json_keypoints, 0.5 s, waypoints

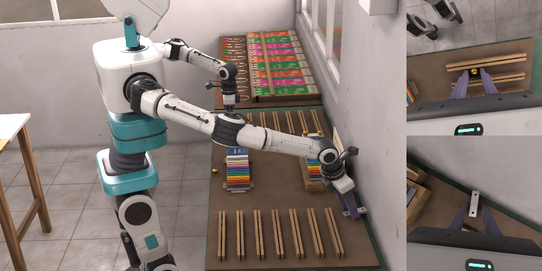R 609 -550 30, 38 0 -93, 1 -100 0, 44. L 459 163 31, 0 1 -100, 34 94 0, 36. Base. Camera -174 -1738 1039, 23 86 -46, 95 -29 -7
{"right": {"points": [563.7, -550.6, 141.1, 608.9, -518.2, 30.1, 609.2, -582.0, 30.0]}, "left": {"points": [459.7, 162.1, 151.1, 468.7, 189.2, 31.3, 449.7, 136.4, 31.0]}, "base": [0.0, 0.0, 0.000]}

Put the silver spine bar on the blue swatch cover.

{"right": {"points": [564.7, -550.1, 138.6, 610.3, -538.1, 27.7, 610.4, -561.9, 27.7]}, "left": {"points": [459.2, 162.3, 148.1, 462.5, 172.3, 28.2, 455.7, 153.4, 28.1]}, "base": [0.0, -0.1, 0.000]}
